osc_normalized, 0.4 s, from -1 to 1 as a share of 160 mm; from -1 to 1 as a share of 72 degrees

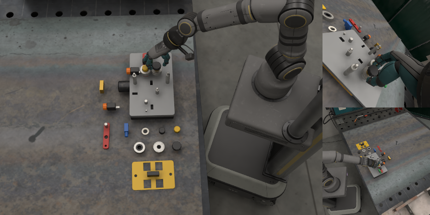R 464 123 100, -1 0 -100, 87 49 -1, 36, tips 13 15 104, 20 63 105, 6 63 105. Base. Camera 216 764 1215, 14 -40 -91, -93 -36 1

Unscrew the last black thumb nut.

[0.001, 0.006, -0.003, 0.001, 0.003, -0.333, 0.12, 0.000, 0.000, 0.000, 0.000, 0.000, 0.000, 0.000, 0.000, 0.000, 0.000, 0.000, 0.000]
